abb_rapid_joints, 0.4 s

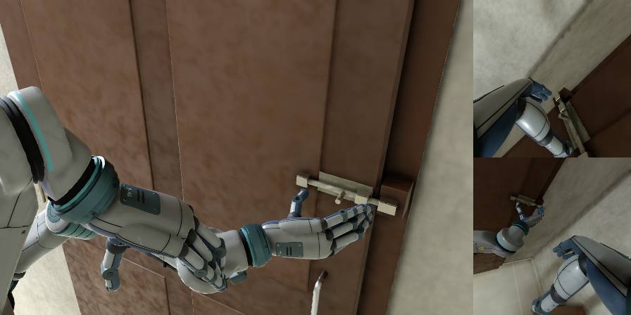R joints 155 14 84 23 34 155 123, 450 -215 1395, 0 0 -100, 100 0 0, 93, tips 15 -10 122, 21 103 119, 4 105 123, -13 105 119, -28 101 98. L joints 132 -6 67 50 -116 -68 7, 720 -34 1300, 70 69 16, -70 71 0, 93, tips 15 9 122, 21 -102 120, 4 -101 124, -13 -101 120, -29 -99 100. Torso joints 673. Camera 463 -609 1798, 14 82 -55, 98 -18 -1
T_ROB_R: MoveAbsJ [155.3,14.2,83.6,22.8,34.2,155.0,123.2], vmax, fine, tool0;
T_ROB_R: g_MoveTo 93.1;
T_ROB_R: Set_thumb [14.8,-9.7,122.0];
T_ROB_R: Set_index [21.3,103.4,119.1];
T_ROB_R: Set_middle [3.9,104.9,122.9];
T_ROB_R: Set_ring [-12.6,105.4,119.5];
T_ROB_R: Set_little [-28.4,101.5,98.4];
T_ROB_L: MoveAbsJ [132.4,-6.3,66.6,49.9,-115.7,-67.6,6.8], vmax, fine, tool0;
T_ROB_L: g_MoveTo 93.1;
T_ROB_L: Set_thumb [15.0,9.2,121.8];
T_ROB_L: Set_index [21.4,-101.9,119.6];
T_ROB_L: Set_middle [4.0,-101.1,123.8];
T_ROB_L: Set_ring [-12.6,-101.4,120.0];
T_ROB_L: Set_little [-29.0,-99.0,99.9];
Set_torso [672.7];

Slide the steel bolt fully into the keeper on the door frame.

T_ROB_R: MoveAbsJ [155.2,14.5,83.8,23.2,34.2,154.8,123.6], vmax, fine, tool0;
T_ROB_L: MoveAbsJ [138.2,-1.2,73.5,64.4,-105.5,-86.0,19.8], vmax, fine, tool0;
T_ROB_L: Set_thumb [15.0,10.2,121.7];
T_ROB_L: Set_index [21.4,-103.8,119.5];
T_ROB_L: Set_middle [4.0,-104.7,122.9];
T_ROB_L: Set_ring [-12.6,-105.1,119.8];
T_ROB_L: Set_little [-27.8,-101.1,98.5];
